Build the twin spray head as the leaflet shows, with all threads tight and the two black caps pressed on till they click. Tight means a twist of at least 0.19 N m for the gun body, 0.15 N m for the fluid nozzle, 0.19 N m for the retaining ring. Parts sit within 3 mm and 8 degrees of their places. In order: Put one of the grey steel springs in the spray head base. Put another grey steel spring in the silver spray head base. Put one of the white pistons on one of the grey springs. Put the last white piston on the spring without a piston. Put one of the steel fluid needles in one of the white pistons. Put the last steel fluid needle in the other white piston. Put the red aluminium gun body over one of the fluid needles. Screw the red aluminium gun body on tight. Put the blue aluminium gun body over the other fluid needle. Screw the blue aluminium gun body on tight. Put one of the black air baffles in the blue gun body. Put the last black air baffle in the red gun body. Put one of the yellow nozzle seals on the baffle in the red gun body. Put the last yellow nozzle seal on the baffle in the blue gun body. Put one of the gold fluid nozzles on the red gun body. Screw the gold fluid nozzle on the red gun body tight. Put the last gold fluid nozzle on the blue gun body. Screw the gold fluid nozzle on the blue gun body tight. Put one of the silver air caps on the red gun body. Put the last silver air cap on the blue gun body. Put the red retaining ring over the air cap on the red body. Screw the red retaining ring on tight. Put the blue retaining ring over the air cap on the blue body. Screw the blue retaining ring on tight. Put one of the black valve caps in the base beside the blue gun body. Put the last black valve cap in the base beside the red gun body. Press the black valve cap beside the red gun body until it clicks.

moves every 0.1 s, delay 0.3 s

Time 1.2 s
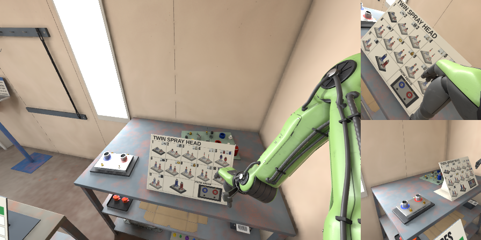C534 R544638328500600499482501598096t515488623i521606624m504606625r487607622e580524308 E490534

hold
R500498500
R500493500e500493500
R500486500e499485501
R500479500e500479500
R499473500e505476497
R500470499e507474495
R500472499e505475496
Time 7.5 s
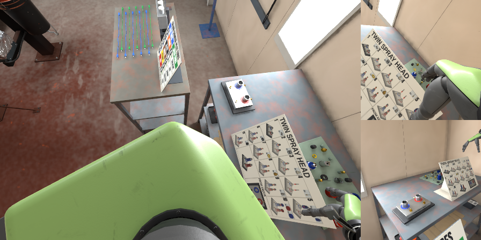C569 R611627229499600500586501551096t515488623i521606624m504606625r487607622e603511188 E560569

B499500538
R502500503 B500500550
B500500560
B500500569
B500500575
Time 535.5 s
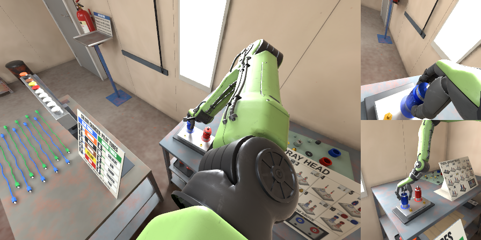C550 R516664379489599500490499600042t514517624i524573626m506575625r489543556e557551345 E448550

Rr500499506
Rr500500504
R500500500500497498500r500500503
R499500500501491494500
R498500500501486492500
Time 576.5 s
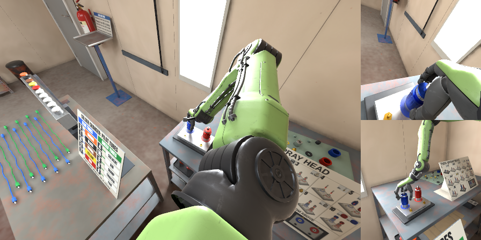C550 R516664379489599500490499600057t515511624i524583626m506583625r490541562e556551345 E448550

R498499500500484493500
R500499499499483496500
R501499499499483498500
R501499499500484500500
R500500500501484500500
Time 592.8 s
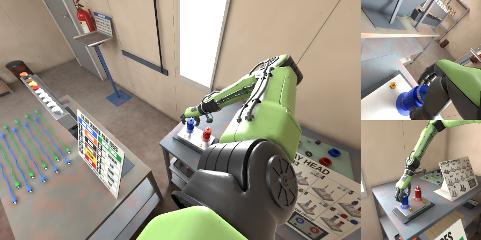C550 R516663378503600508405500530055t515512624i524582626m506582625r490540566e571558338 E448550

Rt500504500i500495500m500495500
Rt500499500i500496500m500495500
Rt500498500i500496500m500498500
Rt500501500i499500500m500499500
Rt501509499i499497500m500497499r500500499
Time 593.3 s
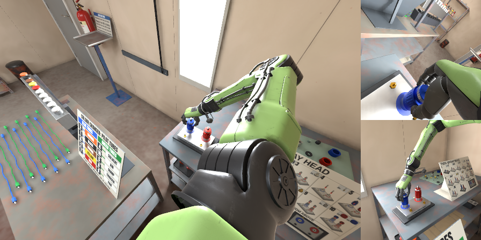C550 R516663378503600508405500530041t515518624i524574625m506574625r490540566e571558338 E448550

R500500500500501500500t501516498i499494499m500493498r500500497
R500501500498507500500t501519496i499491498m500491497
R500501501495513501500r500500497
R500501501494515502500t501519496i499490498m499490497r500500497
R500502501495516502500t502519496
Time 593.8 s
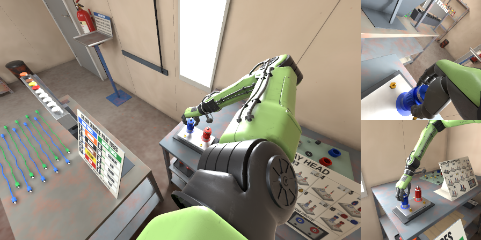C550 R516663378503600508405500530039t515518624i523572625m506572625r490540565e571558338 E448550

R501502501496516502500i499491498r500501497
R501503501496517502500r500501497
R500503501498517500500
R500504500501516498500r500501498
R500503500502516497500
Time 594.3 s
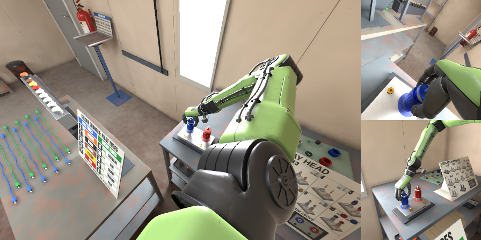C550 R516664379501600499416501554037t514519624i524571625m506571625r490540560e571558338 E448550

R501502499503516498500
R501502499501516500500t504520496r500501499
R502501500500517501500
R502501500499517501500
R501501500498516501500
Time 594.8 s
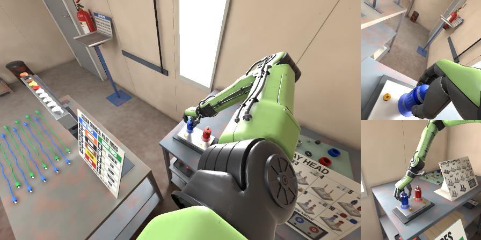C550 R516664380502600500432502574037t514519624i523570625m506571624r490542557e569557339 E448550

R501500500499516501500
R501501499500516501500
R501501499500517502500
R500501499500517504500t502517497i499492499m500492499
R501501499500516507500t502519496m500491498
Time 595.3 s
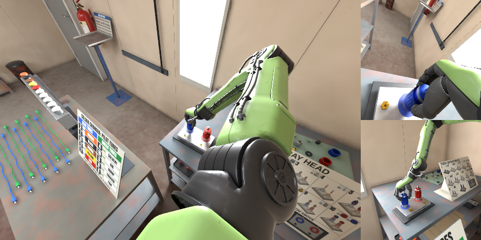C550 R516664379500600499459501591037t515519624i524570625m506571625r490543556e563553343 E448550

R501501500499515508500i499491498
R501501500499510506500
Rt503514497i499493498m500493498
Rt501505500i500498500m500498500
Rt500499500i500501500m500501500
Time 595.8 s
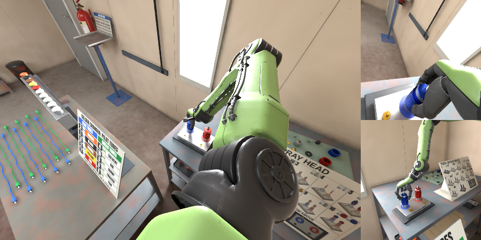C550 R516664379491600500487499599037t514519624i524571625m506572625r490543556e556551346 E448550

Rt500498500i500503500m500502500
Rt500497500i500504500m500503500
Rt500496500i500504500m500504500
Rt501493500i500509500m500509500r500498504
Rt501495500r500499505
Rr500499505
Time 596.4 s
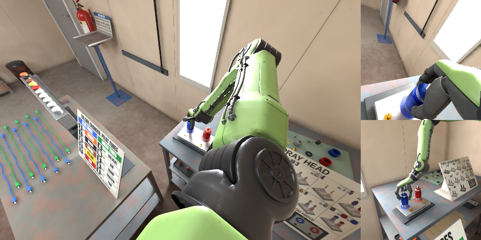C550 R516664379489599500491499600042t514517624i524574625m506574625r490543556e556551345 E448550

R500500500m500501500r500499506
R500500500500499499500
R499500500501493496500
R499500499501487493500
R499500500500485493500r500500501
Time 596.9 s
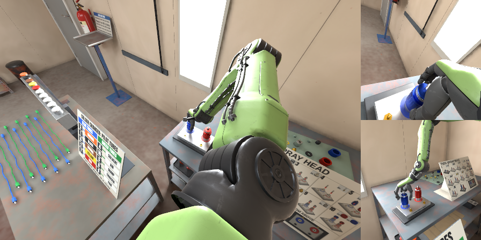C550 R516664379489599500490499600057t515511624i524582625m506583625r490540564e556551345 E448550

R499500500500484494500
R500499500500484497500
R500499499500484499500
R500500499500484500500
R499501499501483499500
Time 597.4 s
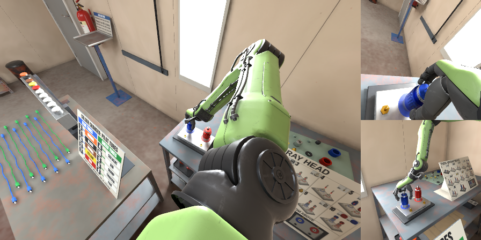C550 R516664379500600499467501595057t515510624i524583625m506583625r490540566e558551345 E448550

R499501499501483498500
R499502499501484498500
R500502500500484500500
R501501501498484502500
R501499501497484503500
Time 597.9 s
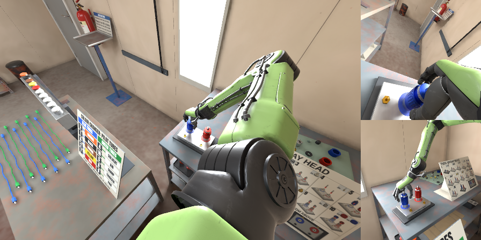C550 R516664379502600500441501581057t515510624i524583625m506583625r490540566e568556339 E448550

R500498500498484502500
R500498499500484501500
R499498499502484499500
R500498499504485498500
R500499499505484498500
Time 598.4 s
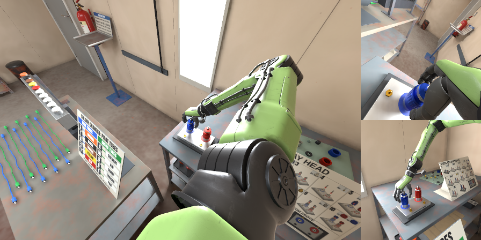C550 R516664379500600498420501560057t515510624i524583625m506583625r490540566e571558337 E448550

R500499499505484498500
R500499499505485498500
R499499499504491499500
hold
hold
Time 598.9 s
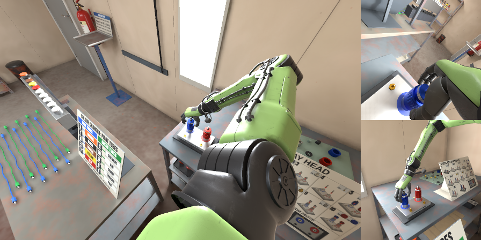C550 R516663379503600506407500535057t515510624i524583625m506583625r490540566e571558338 E448550

hold
Rt500506500i500495500m500495500
hold
Ri500495500m500495500
Rt500504500i500495500m500495500
Rt500504500i500495500m500495500
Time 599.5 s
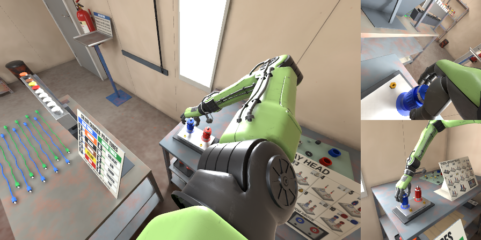C550 R516663378503600508405500531055t515512624i524581625m506582625r490540566e571558337 E448550

Rt500504500i500495500m500495500
Rt500499500i500495500m500495500
Ri500495500m500498500
Rt501506499i499497499m500497499
Rt502520496i499492498m500492497r500500497
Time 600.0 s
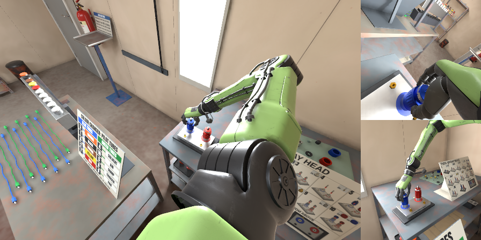C550 R516663378503600508405500531040t515518624i524573625m506573625r490540566e571558338 E448550

R501500500499503500500t503532492i498486496m500486495
R500500500497509501500t502529492r500500497
R500500500495513502500t502528492i498485496m499485495r500500497
R500501501494515502500t503530492i498484496
R500502501495516502500t506533490i498483495m499483494r500500497
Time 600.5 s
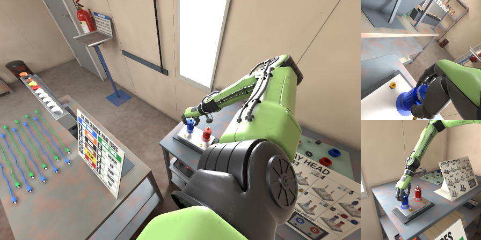C550 R516663378503600508405500531037t515519624i524571625m506572625r490540565e571558337 E448550

R501502501496516501500r500501497
R501502501497516501500t508534489
R501504501498516500500r500501497
R501504500500516499500
R501503500503516497500
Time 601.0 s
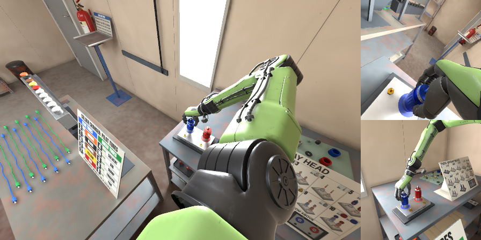C550 R516664379500600500415501553035t511520624i524569625m506571625r490540560e571558338 E448550

R501502500503516497500t512534490i497485496r500501499
R502501500502516499500
R503501500500516501500t514534489r500501499
R503500501499517502500
R502500501498517502500
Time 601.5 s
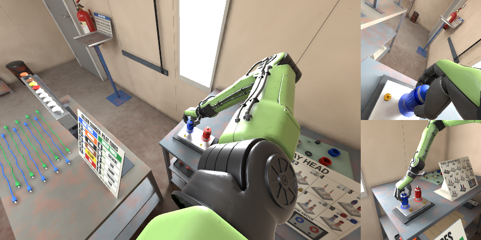C550 R516664379502600500434501575035t508520624i525568625m506571624r490542556e569557339 E448550

R501500500499517501500t515534489
R501501500500514500500
hold
Rt519534489i496485495m499482494
hold
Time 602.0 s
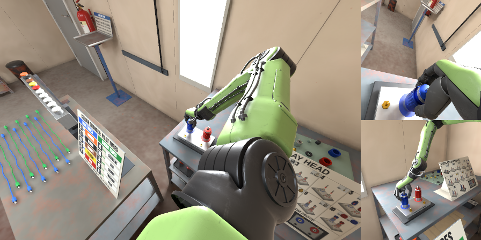C550 R516664379499600499457501590034t508521623i525568625m506572625r490543555e565554341 E448550

Rt520534488m499481493
hold
Rt521535488i496484495
Rt512518497i498492498m499490497
Rt499500500i500499500m500499500
Rt499499500i500501500m500501500
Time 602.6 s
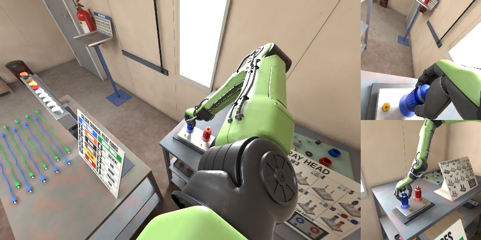C550 R516664379500600499461501592035t508520623i525568625m506572625r490543555e563553343 E448550

Rt499498500i500503500m500502500
Rt500497500i499503500m500503500
R501500500t502493500i499508500m500508500r500499503
Rt505491500i499514500m500510500r500499505
Rt506493501i499511500m500506500r500499505
Rt505497501i499505500r500499506
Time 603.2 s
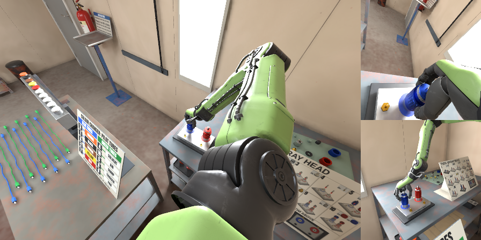C550 R516664379500600499463501593043t507517624i525573625m506576625r490543556e562552343 E448550

Rr500499505
Rr500499504
Rt501501500
hold
hold
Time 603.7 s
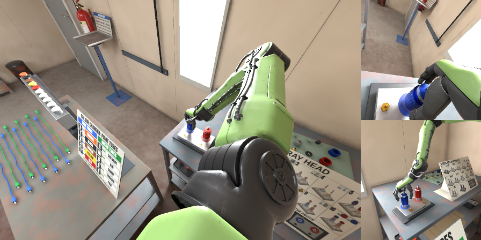C550 R516664379500600499463501593060t514509625i524584625m506584625r490541564e562552343 E448550

R500498500e497496501
R500492500e497491501
R500484500e498484501
R500477499e502480499
R500471499e506479497
R500470499e506479497
R501472500e503478499
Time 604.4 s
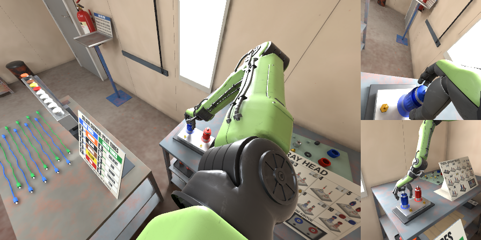C550 R516664379500600499463501593059t515510625i524584625m506584625r490540565e561552343 E448550

R501473499e501478499
R501473499e501477500
R501473499e500477500
R501475499e497476501
R501480499e492474504
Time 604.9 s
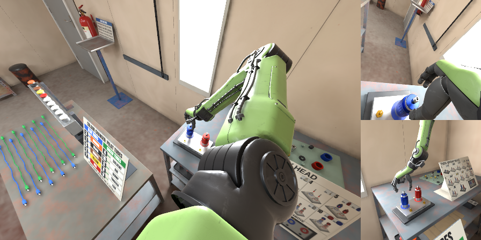C550 R516663379499600500463499593059t515510625i524584625m506584625r490540565e563553342 E448550

R501489500e493483504
hold
hold
hold
hold
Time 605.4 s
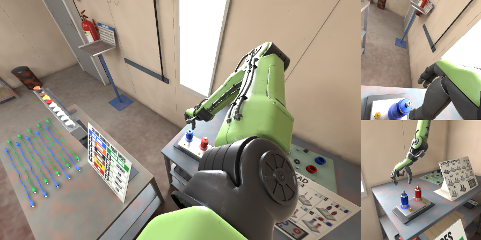C550 R516664379500600499463501593059t515510625i524584625m506584625r490540565e561552343 E448550

hold
Rt500499500i499502500m500498499
Rt500493501i497508501m499484493
Rt500486500i494515500m499470478
Rt501482498i494517498m500467461
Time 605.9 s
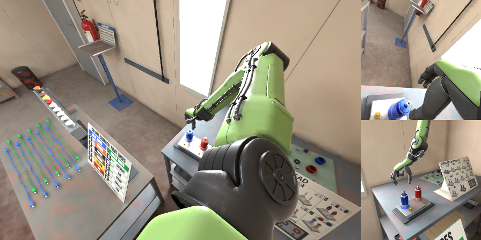C550 R516664379500600499463501593059t515510625i524584625m506584625r490540565e561552343 E448550

Rt500485498i494512498m500478462
Ri498507498m501491478
Rt500496499i498502499m501497492
Rm500499494
Rm500500495
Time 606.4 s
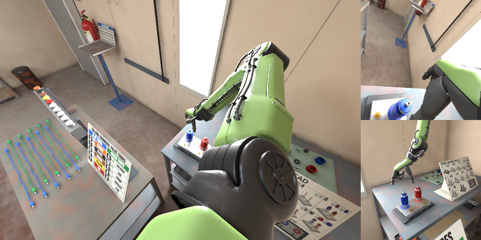C550 R516664379500600499463501593070t515489623i516604624m506545582r490540565e561552343 E448550

hold
B500500497
B500500488
B500500474
R501500499 B500500460
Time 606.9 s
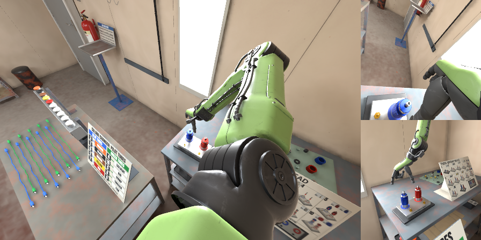C550 R516664379500600499463501593072t515487623i515605623m506544575r490540565e561552343 E448550

R502500499 B500500448
R502500499 B500500438
R502500500 B500500430
B500500424
B500500422
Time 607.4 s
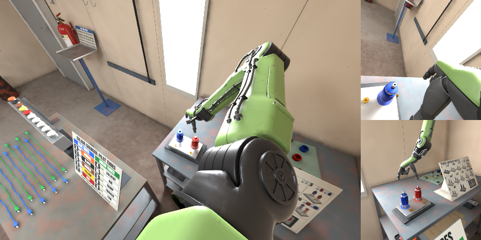C550 R516664379500600499463501593072t515487623i515605623m506544575r490540565e559552344 E448550

B500500421
B500500423
B500500427
B500500434
B500500445
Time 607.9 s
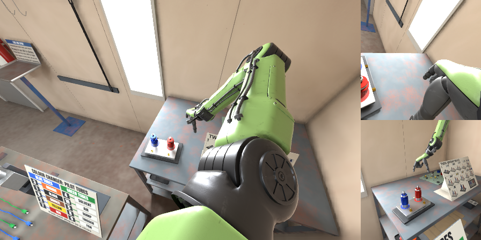C550 R517664379500600499463501593072t515487623i515605623m506544575r490540565e558553344 E448550

B500500456
B500500469
R498499500 B500500482
hold
R497499500
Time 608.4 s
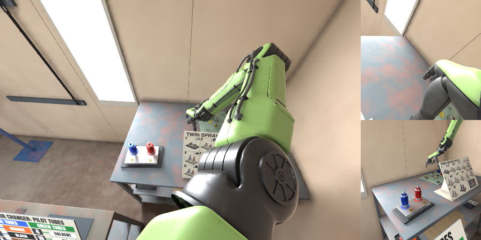C550 R516664379500600499463501593072t515487623i515605623m506544575r490540565e560553343 E448550

hold
R499500499
hold
hold
hold
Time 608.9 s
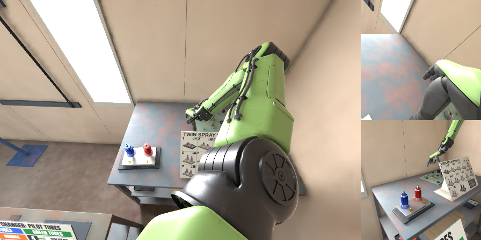C550 R516664379500600499463501593072t515487623i515605623m506544575r490540565e561552343 E448550

R500500500
hold
hold
hold
hold
hold
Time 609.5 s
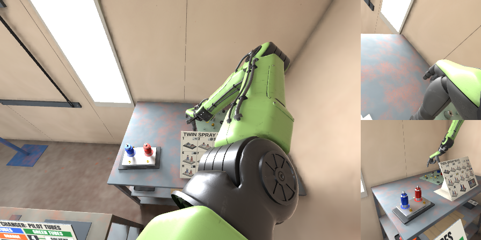C550 R516664379500600499463501593072t515487623i515605623m506544575r490540565e561552343 E448550

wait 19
R500501500500498499500t500505501i500497501
R501502501499496499500t500516502i500484501
R503502503498494499500t500516499i500482496
R504503504498492499500t500513494i500485492
R506503505498490498500t500511488i501487484
R507503505498488497500t501511485
R507503506497488498500t500505491i500497493
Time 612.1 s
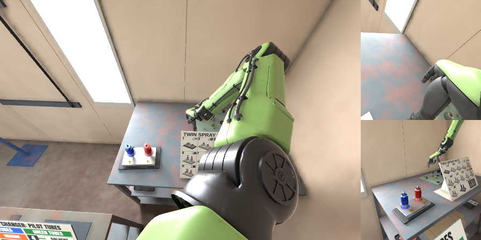C550 R517664379501600497459503591051t515501624i515590624m506544575r490540565e562552343 E448550

R507502505497488498500t500502496i500502500
R508501505498488498500t500505499i501496500m500500499
R508501505498487498500t500503498i500498499m500500499
R509500505498487499500t500506499i500494498m500500499r500500499
R509499504498487499500t501500498i500501499m500500501r500500501
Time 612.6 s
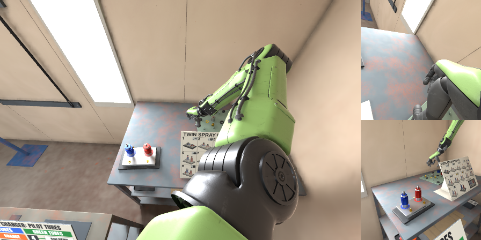C550 R520666382506600494441509581032t516514609i516578609m506544575r490540565e563553342 E448550

R509498504499488499500m500500501
R509497504499488500500t500498499
R509496503499487500500
R509495503499487500500
R510495503499487500500
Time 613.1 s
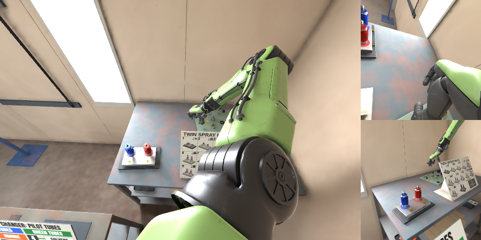C550 R525666384510599492425512565026t516518607i516575607m506544574r490540566e564554342 E448550

R510495503499488501500
R510494503500488501500
R510494503500487501500
R511493502500487501500
R512492501500488502500
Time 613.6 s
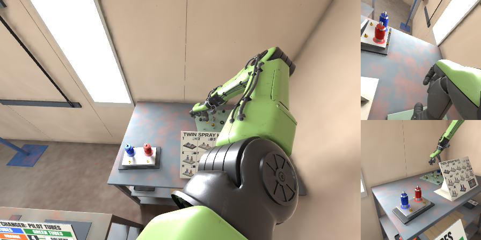C550 R530664386511599493412513545027t516517606i516576607m506544575r490540566e566555341 E448550

R512492501500488502500
R511492501500488502500
R510491500500487502500
R510490500500487503500
R511489500501488503500
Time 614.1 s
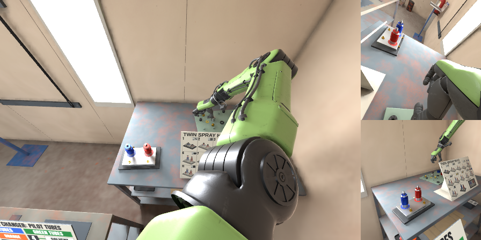C550 R536660387509600496404510525027t516517606i516576607m506544575r490540566e567556340 E448550

R512489499501488503500
R511490499501489503500
R509491498501491503500
R506493499501493502500
R504495499500495502500
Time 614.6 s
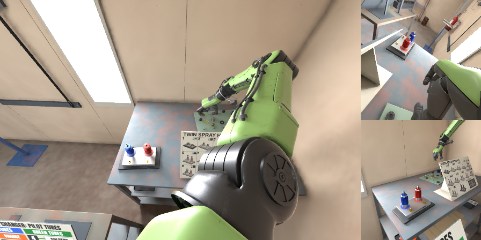C550 R541656388505600498400505504027t516517606i516576607m506544575r490540566e568556339 E448550

R502497499
R501499499
hold
hold
hold
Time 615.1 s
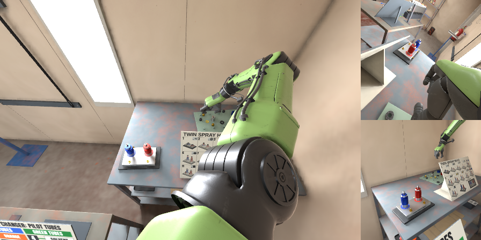C550 R544652387500600500400500491027t516517606i516576607m506544575r490540566e568557339 E448550

hold
hold
R500500500
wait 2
R500501500
R500505500
R500510500e500510500
R500516500e500515500
R500521500e500520500
R500526500e501523500
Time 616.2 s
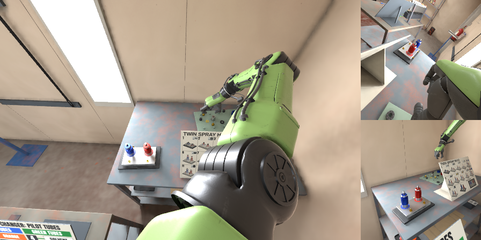C550 R544652387500600499400500491027t516517606i516576607m506544575r490540566e568556339 E448550

R500530500e501524499
R500529501e501524499
R500526501e500523500
R500525501e500523500
R500525501e500523500
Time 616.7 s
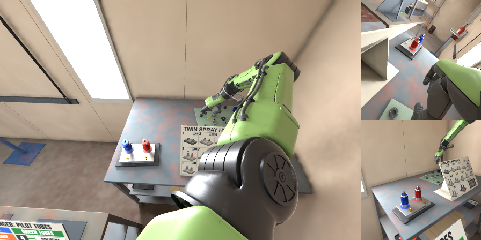C550 R544653387501600500400501491027t516517606i516576607m506544575r490540566e569556339 E448550

R500524502e500523500
R500523502e500523500
R499525501e500523500
R499525501e500523500
R500524501e500523500
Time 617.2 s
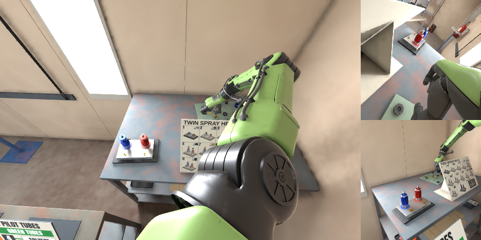C550 R545653387501600501400501491027t516517606i516576607m506544575r490540566e569556339 E448550

R500524502e500523500
R500525501e500523500
R500525501e500523500
R500524501e500523500
R500522501e499523500
